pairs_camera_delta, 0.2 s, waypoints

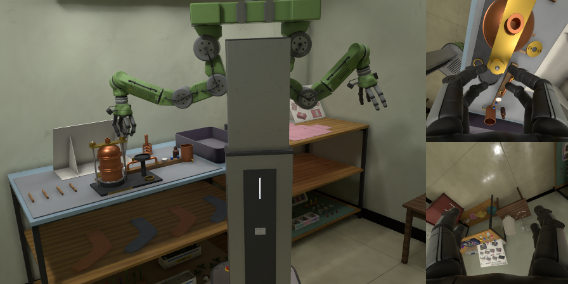R 751 -180 1773, 37 89 28, -9 -26 96, 126, tips 18 -74 147, 18 74 147, -18 74 147, -18 -74 147. L -424 -40 1818, 3 96 26, -80 -13 59, 35, tips 18 26 147, 18 -25 146, -18 -24 147, -18 24 147. Base. Camera 1454, -4 -96 -26

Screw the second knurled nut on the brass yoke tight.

R: position x=+0 y=+0 z=+0 rotation rx=+0.0 ry=+0.0 rz=-0.1 thumb thumb_x=+0 thumb_y=+0 thumb_z=+0 index index_x=+0 index_y=+0 index_z=+0 middle middle_x=+0 middle_y=+0 middle_z=+0 ring ring_x=+0 ring_y=+0 ring_z=+0 | L: position x=-9 y=+0 z=+3 rotation rx=-1.1 ry=-28.0 rz=-7.7 thumb thumb_x=+0 thumb_y=+1 thumb_z=+0 index index_x=+0 index_y=+0 index_z=+0 middle middle_x=+0 middle_y=+0 middle_z=+0 ring ring_x=+0 ring_y=+0 ring_z=-1 | base forward=+0 left=+0 turn_left=+0.0
